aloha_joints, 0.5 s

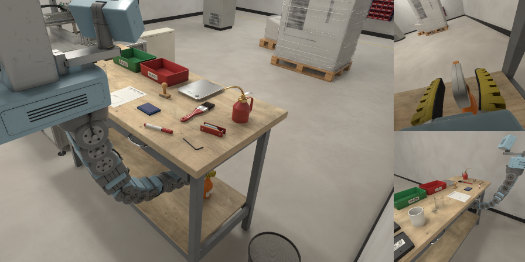R joints 8 6 -7 13 -12 -1 -2, 796 46 455, 93 2 -37, 2 -100 0, 67. Torso joints 10. Base. Camera -184 -746 1555, 61 57 -55, 69 -72 3
[0.140, 0.103, -0.125, 0.233, -0.207, -0.023, -0.042, 0.72, 0.010, 0.000, 0.000, 0.000]

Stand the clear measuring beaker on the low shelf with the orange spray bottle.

[0.092, 0.081, -0.104, 0.265, -0.176, -0.042, -0.036, 1.00, 0.010, 0.000, 0.000, 0.000]
